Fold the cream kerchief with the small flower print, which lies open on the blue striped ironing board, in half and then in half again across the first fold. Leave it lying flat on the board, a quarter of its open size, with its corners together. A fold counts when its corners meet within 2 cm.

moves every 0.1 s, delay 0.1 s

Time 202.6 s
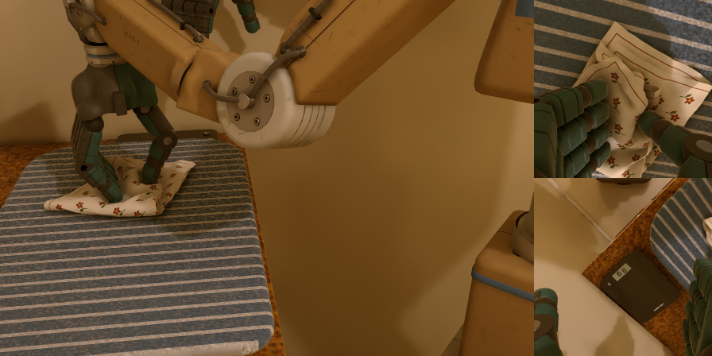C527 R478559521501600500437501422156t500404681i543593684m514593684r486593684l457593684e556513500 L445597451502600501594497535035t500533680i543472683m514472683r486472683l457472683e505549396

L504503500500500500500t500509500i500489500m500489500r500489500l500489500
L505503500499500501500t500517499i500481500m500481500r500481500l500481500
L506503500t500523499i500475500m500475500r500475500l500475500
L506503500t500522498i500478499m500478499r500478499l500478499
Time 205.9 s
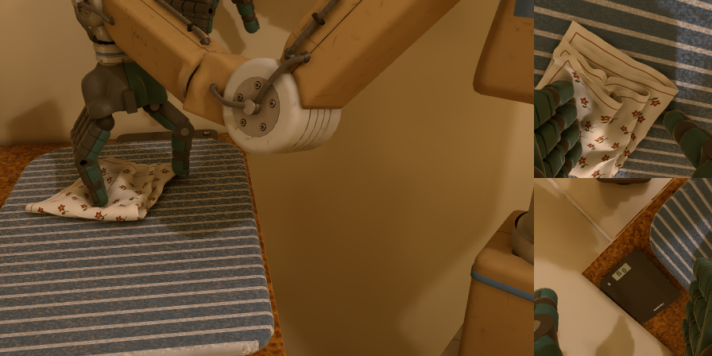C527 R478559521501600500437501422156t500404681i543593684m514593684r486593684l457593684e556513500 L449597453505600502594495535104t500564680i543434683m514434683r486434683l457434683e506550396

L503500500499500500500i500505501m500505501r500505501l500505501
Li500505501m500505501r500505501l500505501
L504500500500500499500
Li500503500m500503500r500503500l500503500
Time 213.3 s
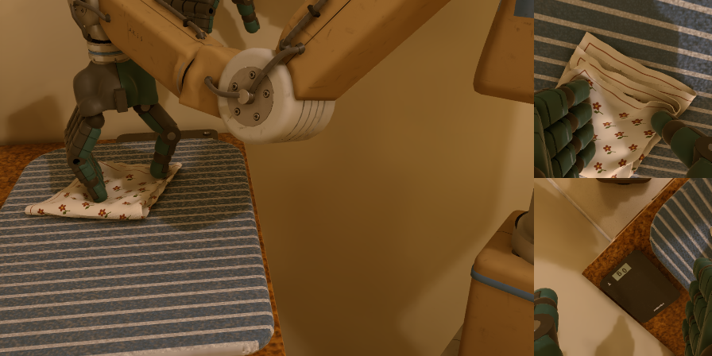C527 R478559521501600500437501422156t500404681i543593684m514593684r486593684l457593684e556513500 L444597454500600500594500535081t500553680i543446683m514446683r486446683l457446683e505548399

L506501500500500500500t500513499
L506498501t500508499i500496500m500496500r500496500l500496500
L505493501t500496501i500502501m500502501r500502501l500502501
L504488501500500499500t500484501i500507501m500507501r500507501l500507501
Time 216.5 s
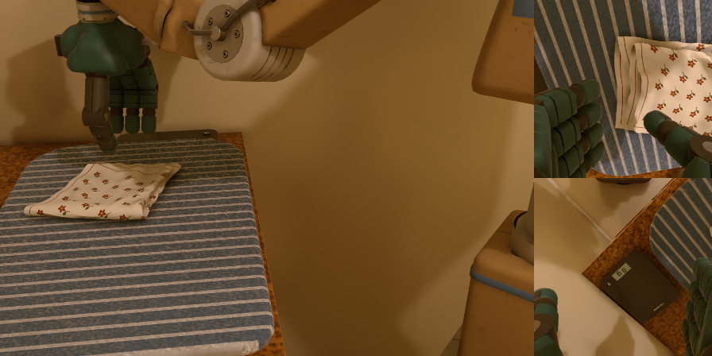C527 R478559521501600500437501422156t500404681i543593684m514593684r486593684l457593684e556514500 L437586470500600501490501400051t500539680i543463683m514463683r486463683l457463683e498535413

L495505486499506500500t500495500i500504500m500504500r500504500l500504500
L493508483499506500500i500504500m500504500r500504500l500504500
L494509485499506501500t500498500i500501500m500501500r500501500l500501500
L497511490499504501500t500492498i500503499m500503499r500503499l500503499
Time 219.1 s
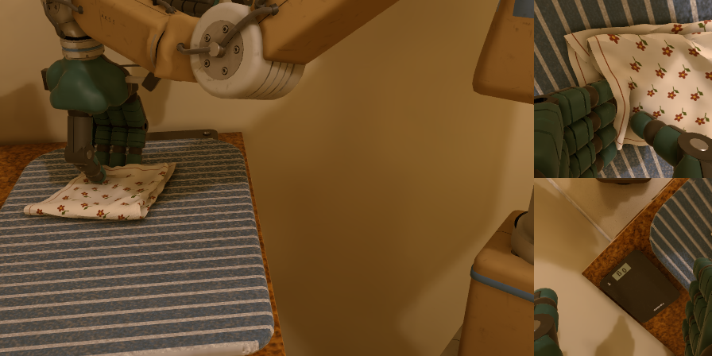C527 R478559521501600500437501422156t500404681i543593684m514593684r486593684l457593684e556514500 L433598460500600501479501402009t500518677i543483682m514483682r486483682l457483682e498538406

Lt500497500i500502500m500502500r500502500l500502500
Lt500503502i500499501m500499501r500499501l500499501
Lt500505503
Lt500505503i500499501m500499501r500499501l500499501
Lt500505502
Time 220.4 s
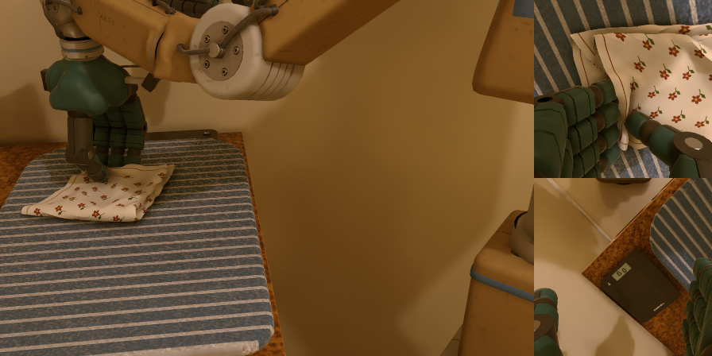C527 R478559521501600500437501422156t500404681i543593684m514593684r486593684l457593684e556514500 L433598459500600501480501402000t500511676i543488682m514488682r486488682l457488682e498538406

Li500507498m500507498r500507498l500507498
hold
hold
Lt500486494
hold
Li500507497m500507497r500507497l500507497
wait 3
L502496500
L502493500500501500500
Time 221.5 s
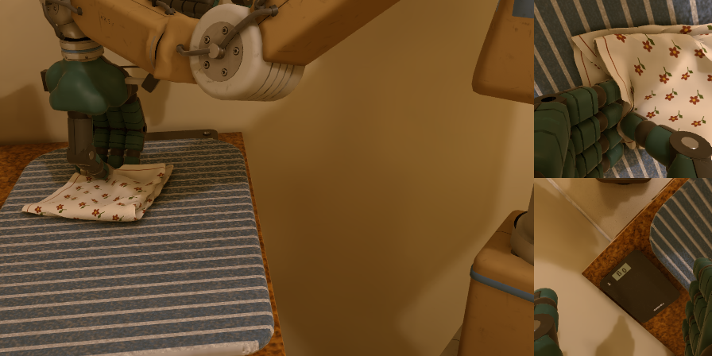C527 R478559521501600500437501422156t500404681i543593684m514593684r486593684l457593684e556514500 L433598459500600501480501402000t500510676i543489682m514489682r486489682l457489682e498538406

L502490501
L502488501500502500500
L502487502
L502488503
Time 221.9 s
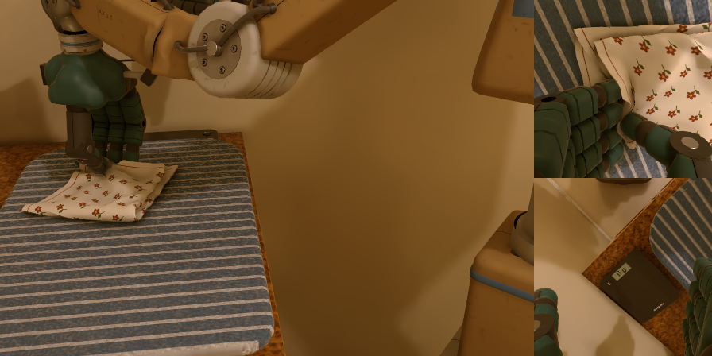C527 R478559521501600500437501422156t500404681i543593684m514593684r486593684l457593684e556514500 L432594460501600501477501403000t500510676i543489682m514489682r486489682l457489682e497537406

L502490504500501501500
L502492504
hold
hold
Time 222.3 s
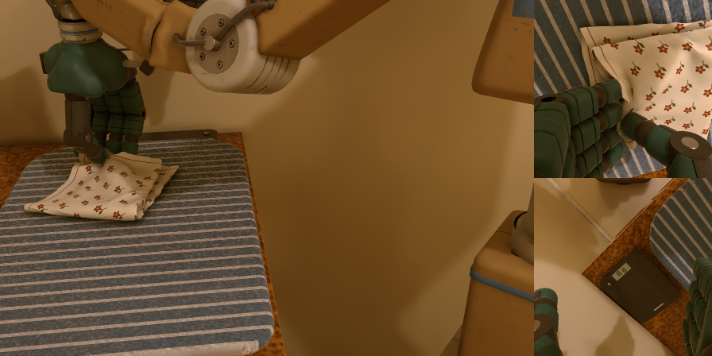C527 R478559521501600500437501422156t500404681i543593684m514593684r486593684l457593684e556514500 L432591462500600501476501403000t500510676i543489682m514489682r486489682l457489682e496536407

L502498500
hold
hold
hold
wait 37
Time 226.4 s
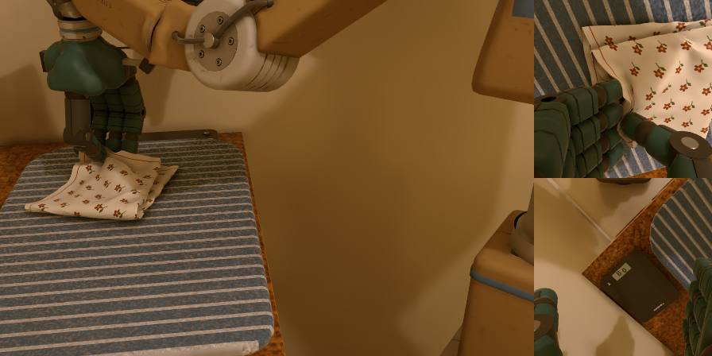C527 R478559521501600500437501422156t500404681i543593684m514593684r486593684l457593684e556514500 L432591462500600501476501403000t500510676i543489682m514489682r486489682l457489682e496536407

hold
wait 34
L503501500
L503505502
L503508502
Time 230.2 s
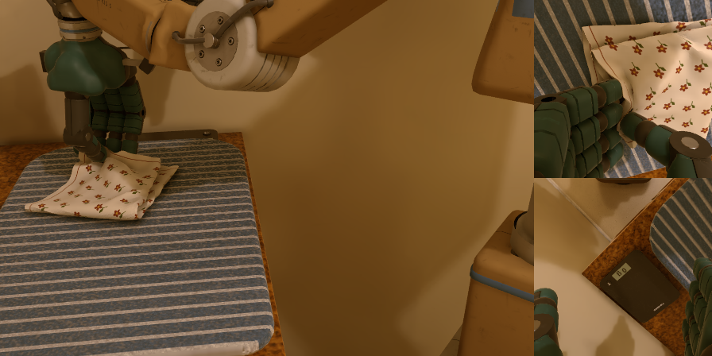C527 R478559521501600500437501422156t500404681i543593684m514593684r486593684l457593684e556514500 L432593462500600501476501403000t500510676i543489682m514489682r486489682l457489682e497536408

L503508501
L503507499
L502505498501500500500
L501503498
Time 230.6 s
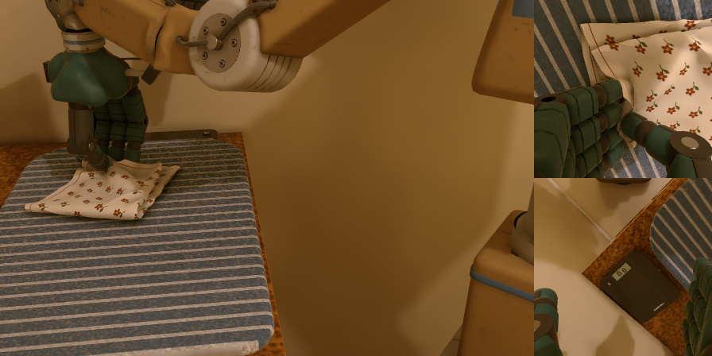C527 R478559521501600500437501422156t500404681i543593684m514593684r486593684l457593684e556514500 L432596462500600501476501403000t500510676i543489682m514489682r486489682l457489682e497537408

L502502497
L502500498
hold
hold
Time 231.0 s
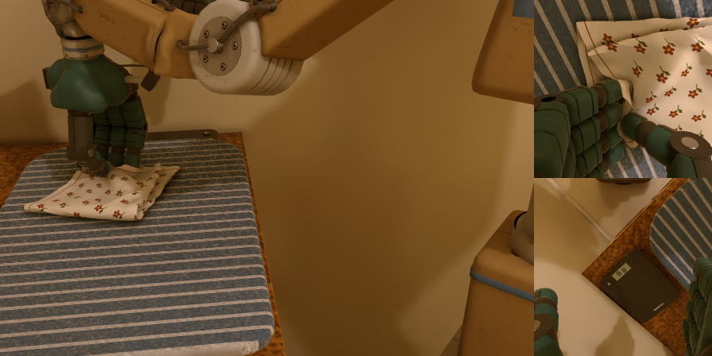C527 R478559521501600500437501422156t500404681i543593684m514593684r486593684l457593684e556514500 L432598462500600502476502403000t500510676i543489682m514489682r486489682l457489682e497537407

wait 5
L503498502t500488495i500505498m500505498r500505498l500505498
L504498504501500500500t500503500i500493500m500493500r500493500l500493500
L504498505t500524503i500483501m500483501r500483501l500483501
L504498505501500500500t500534504i500477501m500477501r500477501l500477501
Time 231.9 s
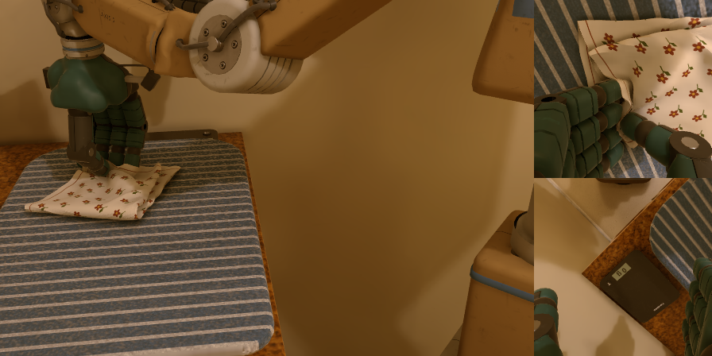C527 R478559521501600500437501422156t500404681i543593684m514593684r486593684l457593684e556514500 L432598463501600502476502403003t500513677i543484682m514484682r486484682l457484682e497537408

L504497504t500532503i500478501m500481501
L504498503t500529502i500479501m500482501r500482501l500482501
L503500502t500523500i500488500
L503500502t500518500i500493500
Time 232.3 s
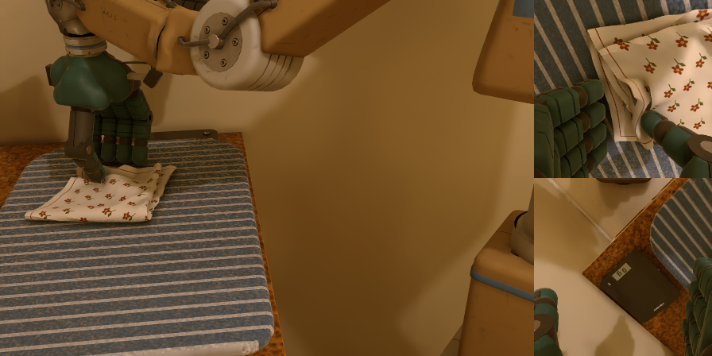C527 R478559521501600500437501422156t500404681i543593684m514593684r486593684l457593684e556514500 L433597465500600503476503403053t500541680i543463683m514463683r486463683l457463683e497536409

L504500502t500513500m500498500r500498500l500498500
L504499502
L504496502t500504501
L504491502t500500501
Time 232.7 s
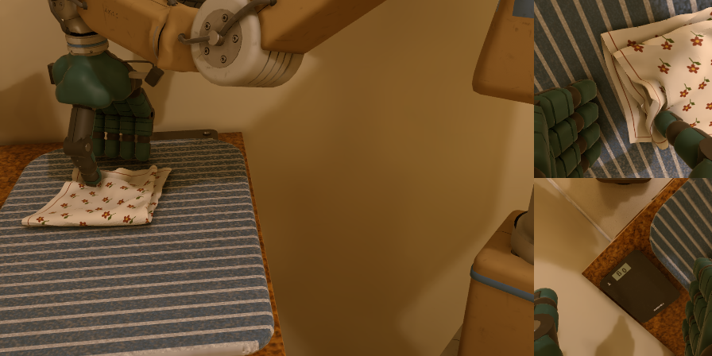C527 R478559521501600500437501422156t500404681i543593684m514593684r486593684l457593684e556514500 L433597466501600502476503403070t500555680i543459684m514459684r486459684l457459684e498536410

L504485503t500497501
L503482504t500491501
L503480504t500491500
L503481503t500492500
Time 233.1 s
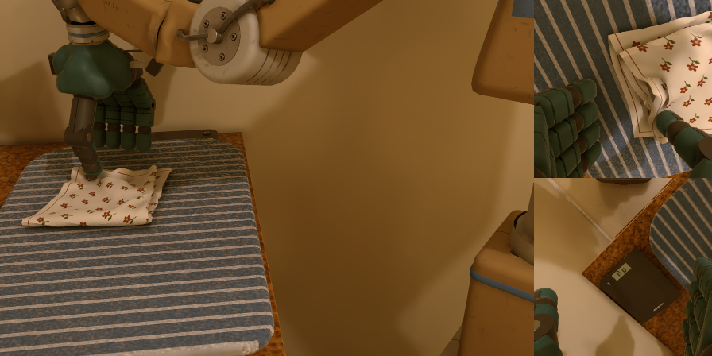C527 R478559521501600500437501422156t500404681i543593684m514593684r486593684l457593684e556514500 L434592468500600503476503403067t500551681i543459684m514459684r486459684l457459684e497535411

L503485502
L503490501
L503494500
hold
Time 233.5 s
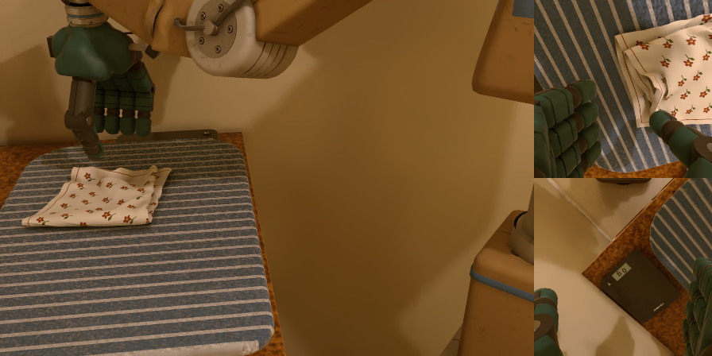C527 R478559521501600500437501422156t500404681i543593684m514593684r486593684l457593684e556514500 L434587469500600503476503403061t500546681i543459684m514459684r486459684l457459684e496534412

hold
L497498490499495500500t500497500i500503500m500503500r500503500l500503500
L492499481499490500500t500495500i500505500m500505500r500505500l500505500
L489500476499488500500t500495500
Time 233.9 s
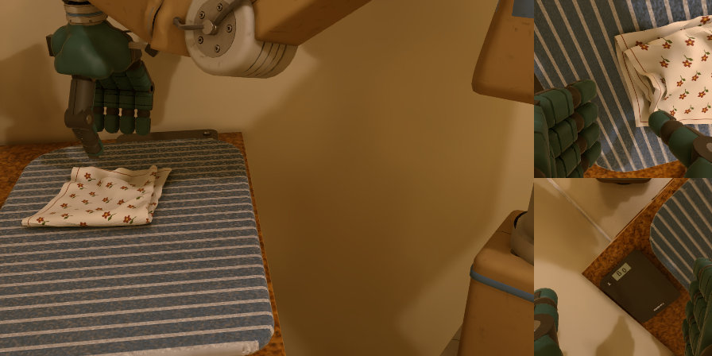C527 R478559521501600500437501422156t500404681i543593684m514593684r486593684l457593684e556514500 L432586466500600502481502402059t500545681i543460684m514460684r486460684l457460684e495533409

L490499478498489500500t500495500i500505500m500505500r500505500l500505500
L495498487499494500500t500495500i500504500m500504500r500504500l500504500
Lt500499500i500501500m500501500r500501500l500501500
Lt500494499i500502500m500502500r500502500l500502500
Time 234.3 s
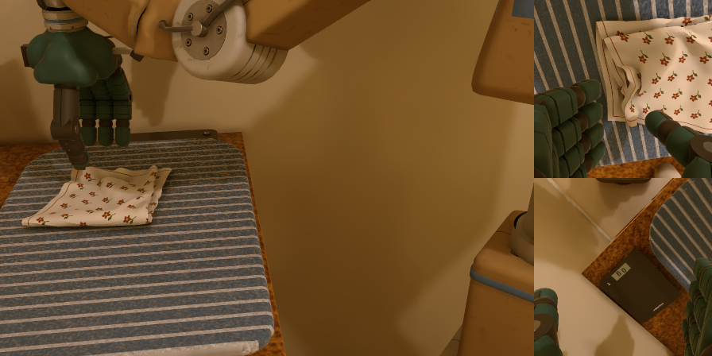C527 R478559521501600500437501422156t500404681i543593684m514593684r486593684l457593684e556514500 L428587459501600501494501400049t500540681i543466684m514466684r486466684l457466684e493533406

Lt500497500
Lt500495499i500502500m500502500r500502500l500502500
Lt500491498i500504499m500504499r500504499l500504499
L502501496499499501500t500495500i500505500m500505500r500505500l500505500
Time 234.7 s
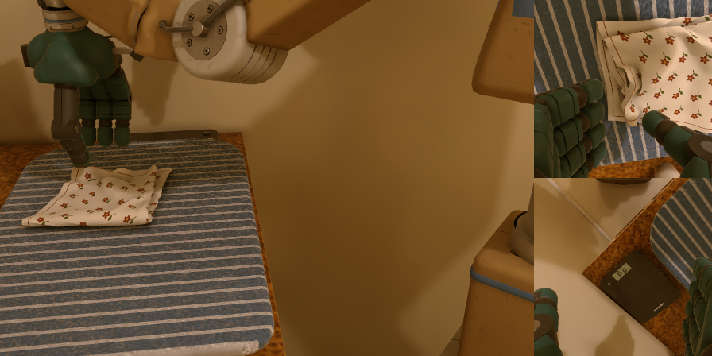C527 R478559521501600500437501422156t500404681i543593684m514593684r486593684l457593684e556514500 L429587459500600501493501400044t500537680i543467684m514467684r486467684l457467684e493533406

L503507492498498501500t500496500i500505500m500505500r500505500l500505500
L504513491498498500500t500499500i500501500m500501500r500501500l500501500
L504516493t500492498i500503499m500503499r500503499l500503499
L503515496499500500500t500499500i500501500m500501500r500501500l500501500
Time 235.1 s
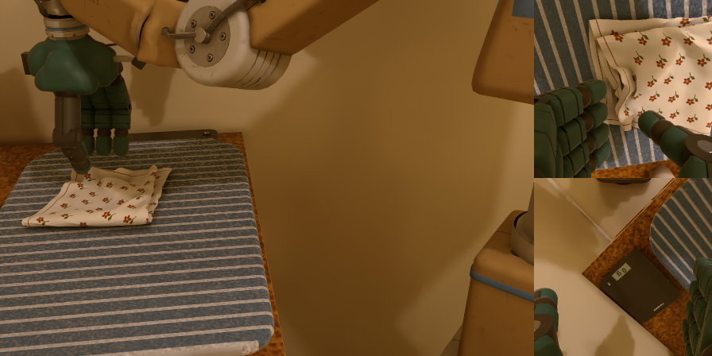C527 R478559521501600500437501422156t500404681i543593684m514593684r486593684l457593684e556514500 L429592456500600498496498400036t500532680i543471683m514471683r486471683l457471683e495535405

L503510499498500501500t500494499i500503500m500503500r500503500l500503500
L503505501t500502502i500500501m500500501r500500501l500500501
L502503501499500500500t500498500i500501500m500501500r500501500l500501500
L502502500t500502501i500499500m500499500r500499500l500499500
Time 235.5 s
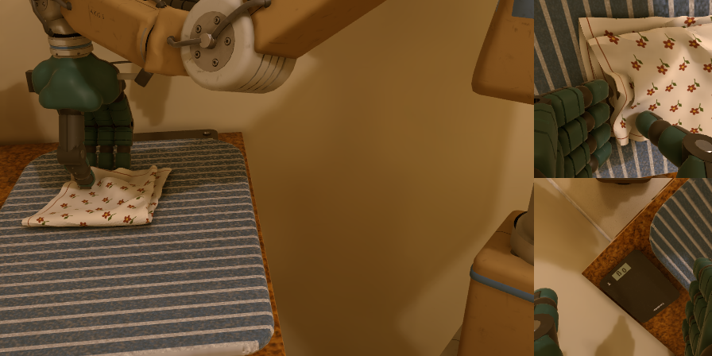C527 R478559521501600500437501422156t500404681i543593684m514593684r486593684l457593684e556514500 L429597456500600496496496400031t500529680i543473683m514473683r486473683l457473683e495535407

L502502499
L503501499
Lt500502500
L503501499t500503501
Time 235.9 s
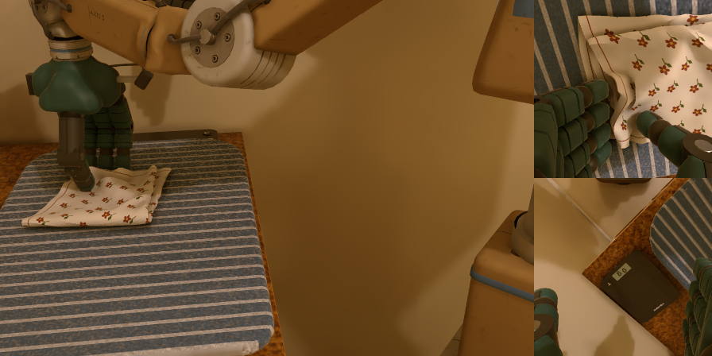C527 R478559521501600500437501422156t500404681i543593684m514593684r486593684l457593684e556514500 L429597456500600496496496400031t500529680i543473683m514473683r486473683l457473683e495535407

Lr500499501
Lm500499501
L503501497500500500500t500509501i500493501m500492501r500492501l500494501
L503501495501500500500t500517500i500485500m500485500r500485500l500488500
L503501494t500525500i500477500m500477500r500477500l500483500
L503501494501500500500t500529499i500473499m500473499r500473499l500482500
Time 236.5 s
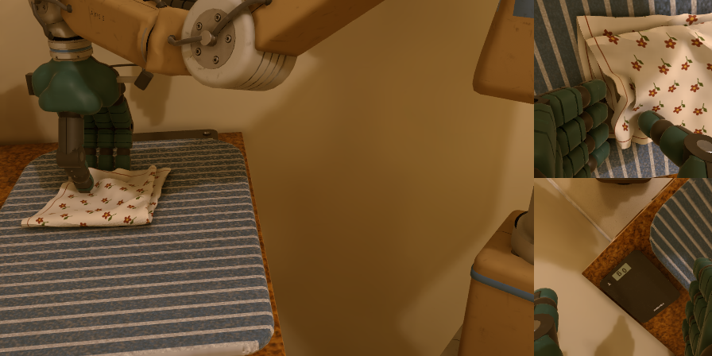C527 R478559521501600500437501422156t500404681i543593684m514593684r486593684l457593684e556514500 L429597455500600497496497400046t500537680i543465683m514465683r486465683l457465683e496536405

L503501495t500527498i500476499m500476499r500476499
L503501495t500522498i500482498m500485499r500482498l500496500
L503499495i500489499m500499500r500499500
L502497495t500495500i500501500m500504500r500504500l500505500
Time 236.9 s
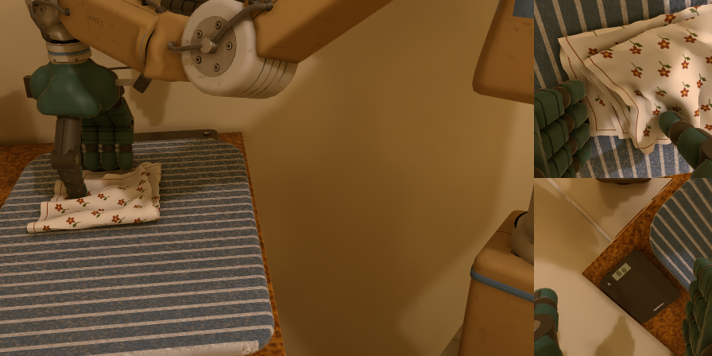C527 R478559521501600500437501422156t500404681i543593684m514593684r486593684l457593684e556514500 L429598453500600498495498400093t500562679i543444683m514444683r486444683l457444683e496537403

L502493496501500500500t500478500i500509501m500510501r500510501l500510501
L502488496t500466498i500513500m500513500r500513500l500513500
L502483497t500468497i500512500m500512500r500512500l500512500
L502480497t500502501i500499500m500499500r500499500l500499500
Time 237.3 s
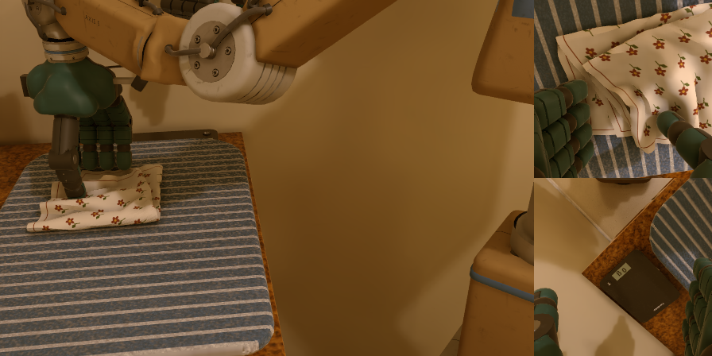C527 R478559521501600500437501422156t500404681i543593684m514593684r486593684l457593684e556514500 L429595452500600499495499400066t500545679i543453683m514453683r486453683l457453683e495538401

L502480498i500496500m500496500r500496500l500496500
L502482498
L502487499
L502492500
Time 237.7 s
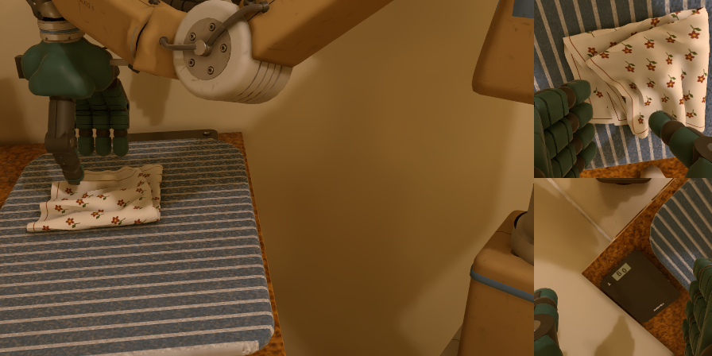C527 R478559521501600500437501422156t500404681i543593684m514593684r486593684l457593684e556514500 L429588451500600499495499400071t500549680i543452683m514452683r486452683l457452683e494536400

L502495500
hold
hold
hold
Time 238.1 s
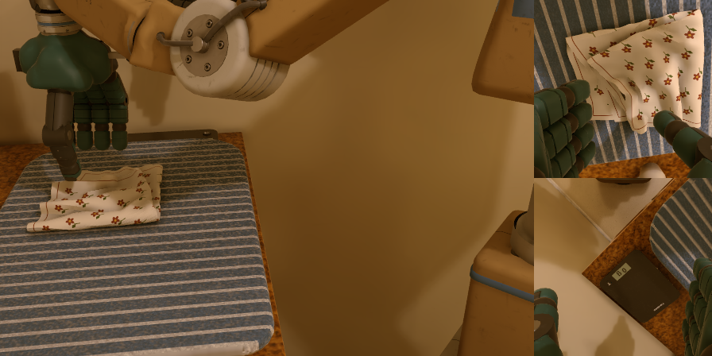C527 R478559521501600500437501422156t500404681i543593684m514593684r486593684l457593684e556514500 L429587451500600499495499400075t500552680i543451683m514451683r486451683l457451683e494536400

L497499493501499500500
L492501486501497500500
L490502482501497500500
L490501482500497500500
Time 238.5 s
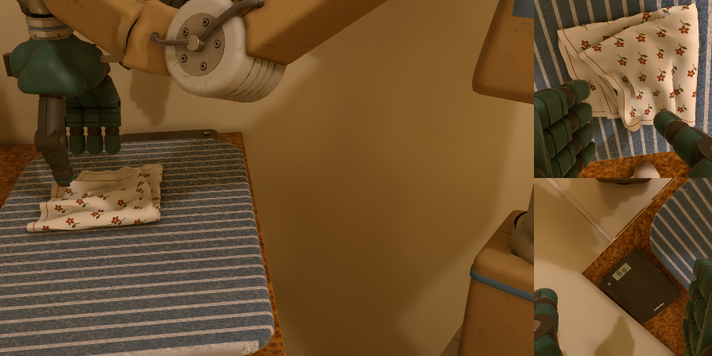C527 R478559521501600500437501422156t500404681i543593684m514593684r486593684l457593684e556514500 L425588445500600500499500400075t500552680i543451683m514451683r486451683l457451683e492535397

L490502483500497500500
L491504486501497501500
L495510489501498501500
L499515494
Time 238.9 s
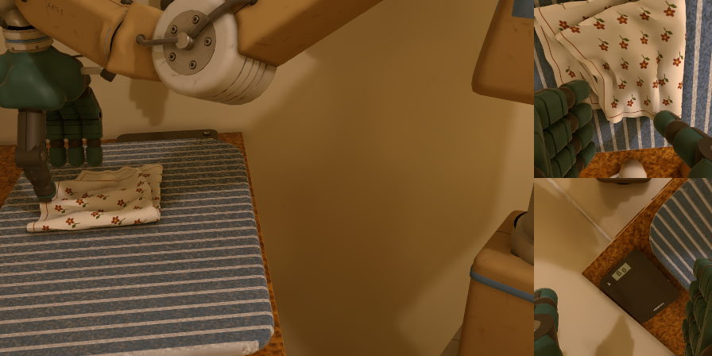C527 R478559521501600500437501422156t500404681i543593684m514593684r486593684l457593684e556514500 L421591440500600500502500400075t500552680i543451683m514451683r486451683l457451683e490534393

L502514497
L503510498
L503506498
L502504498
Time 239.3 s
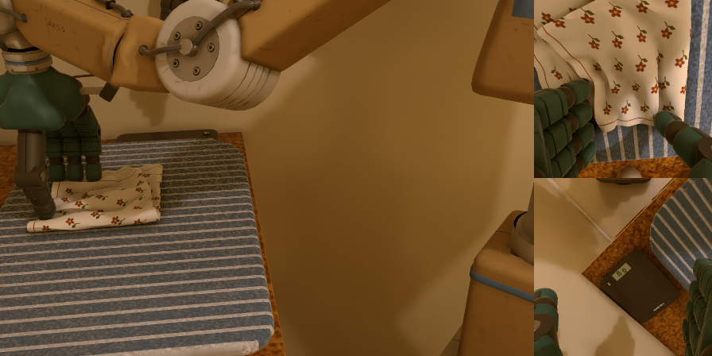C527 R478559521501600500437501422156t500404681i543593684m514593684r486593684l457593684e556514500 L421597439500600500502500400075t500552680i543451683m514451683r486451683l457451683e491536393

L502502499501500500500
L502502499502500500500
Lt500501500
hold
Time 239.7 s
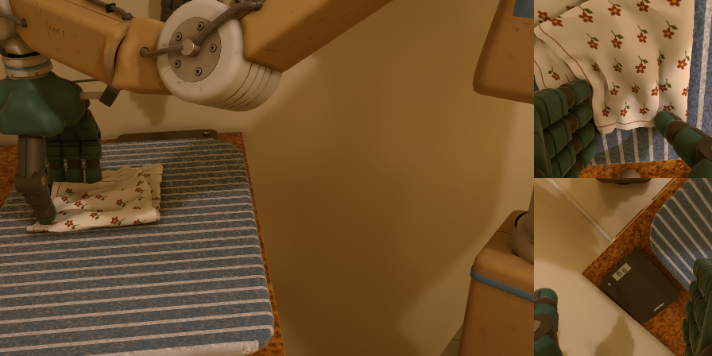C527 R478559521501600500437501422156t500404681i543593684m514593684r486593684l457593684e556514500 L420597439500600501502501400075t500552680i543451683m514451683r486451683l457451683e491535393

hold
L503502500500500500500
L503502500499500499500
L503502500499500499500
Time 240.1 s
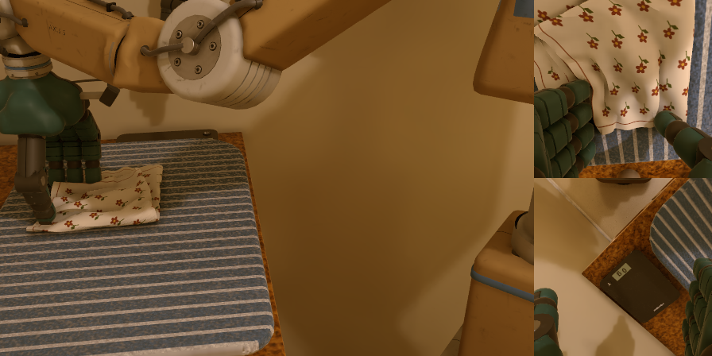C527 R478559521501600500437501422156t500404681i543593684m514593684r486593684l457593684e556513500 L420598439501600500503500400075t500552680i543451683m514451683r486451683l457451683e491535394

Lt500501501
Li500499501m500499501
hold
Lt500503501i500496501m500496501r500497501l500497501
L503502501t500510500i500489500m500489500r500491500l500491500
L503502504t500518500i500482500m500482500r500486500l500486500
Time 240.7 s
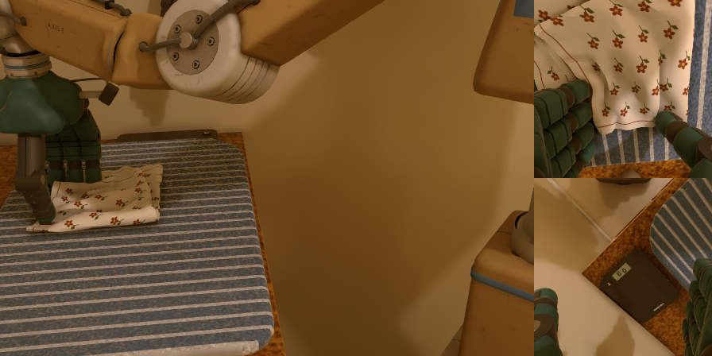C527 R478559521501600500437501422156t500404681i543593684m514593684r486593684l457593684e556514500 L420597440501600500502500400083t500555681i543447684m514447684r486447684l457447684e491534395

L503502505t500525499i500474499m500475499r500482500l500482500
L503502504t500530497i500471498m500471498r500482500l500482500
L504502503t500527496i500474497m500474497
L504500503t500521496i500480497m500480497
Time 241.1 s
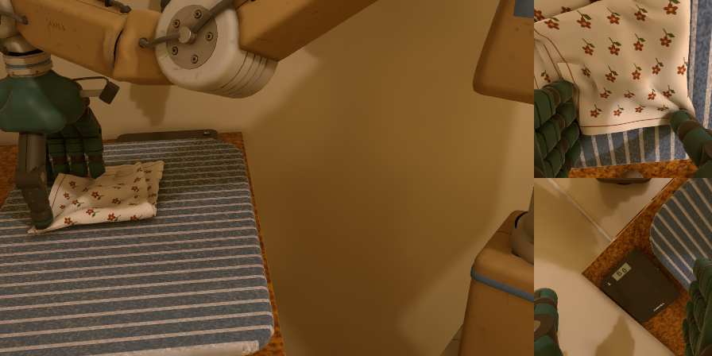C527 R478559521501600500437501422156t500404681i543593684m514593684r486593684l457593684e556514500 L420598442502600500502500400133t500582679i543423683m514423683r486423683l457423683e491533397

L504497503t500514497
L503492503501500500500t500495501i500499500m500499500
L503486503t500480504i500508501m500508501r500509501l500509501
L502482503t500469505i500513502m500513502r500513502l500513502
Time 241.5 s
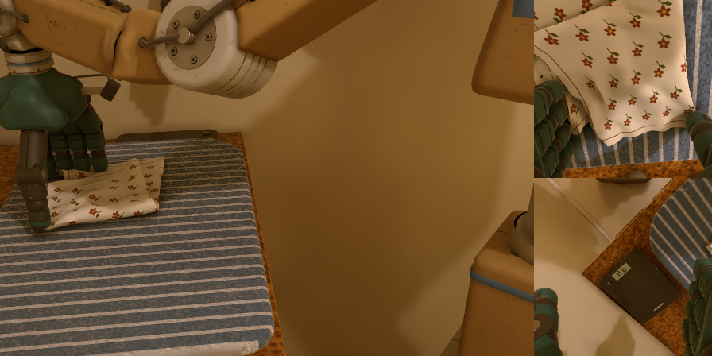C527 R478559521501600500437501422156t500404681i543593684m514593684r486593684l457593684e556514500 L420596443502600501502501400136t500584679i543423683m514423683r486423683l457423683e490533397

L503481503t500465503i500514502m500514502r500514502l500514502
L503480502t500476501
L502482501t500510498i500496499m500496499r500496499l500496499
L502485501t500518498
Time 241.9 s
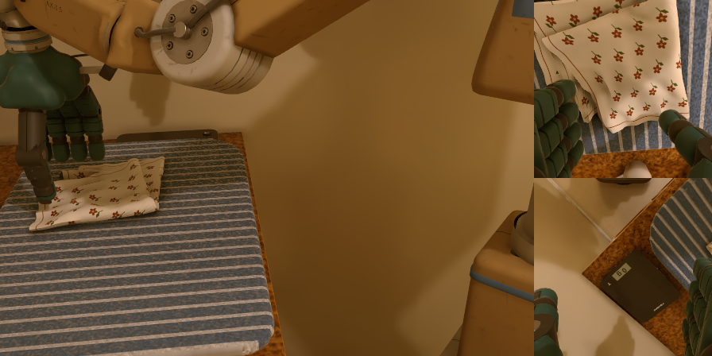C527 R478559521501600500437501422156t500404681i543593684m514593684r486593684l457593684e556514500 L420589444501600501502501400097t500557682i543434685m514434685r486434685l457434685e489532397

L502490501
L502494500
hold
Li500499500m500499500r500499500l500499500
